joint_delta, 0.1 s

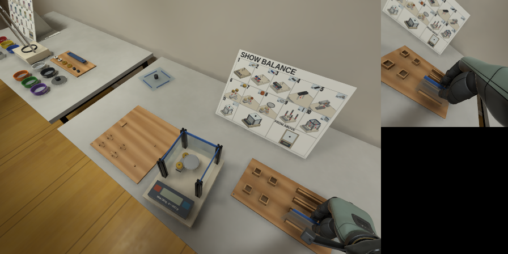R joints 13 15 75 21 -59 -36, 663 -58 104, 0 0 -100, 96 29 0, 0, tips 19 47 148, 31 64 151, 8 64 149, -13 51 68. Torso joints 786. Base. Camera 347 68 661, 34 50 -79, 80 -60 -3

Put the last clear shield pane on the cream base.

R500499516497485506500t502518493i497489496m499493496r500501499 B500500500
